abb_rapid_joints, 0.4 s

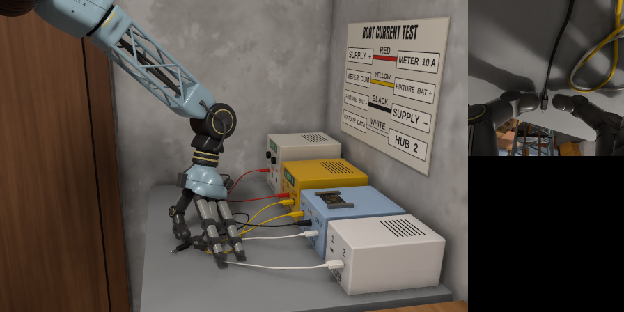R joints -25 55 -20 82 14 64 80, 741 130 814, -30 -12 -95, 22 -97 6, 16, tips 0 -21 158, 30 125 157, 0 19 160, -30 124 157. Torso joints 465. Camera 390 -631 1261, 50 82 -28, 85 -52 0
MoveAbsJ [-24.9,54.8,-20.4,82.1,13.9,64.4,79.8], vmax, fine, tool0;
g_MoveTo 16.3;
Set_thumb [0.0,-21.1,157.6];
Set_index [30.3,124.6,157.1];
Set_middle [0.0,18.6,160.1];
Set_ring [-30.3,124.5,157.2];
Set_torso [465.3];

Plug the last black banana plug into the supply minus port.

MoveAbsJ [-24.8,55.5,-20.3,81.9,13.9,64.0,79.7], vmax, fine, tool0;
g_MoveTo 13.5;
Set_thumb [0.0,-19.0,157.5];
Set_index [30.3,124.6,157.4];
Set_middle [0.0,16.6,160.1];
Set_ring [-30.3,124.6,157.5];
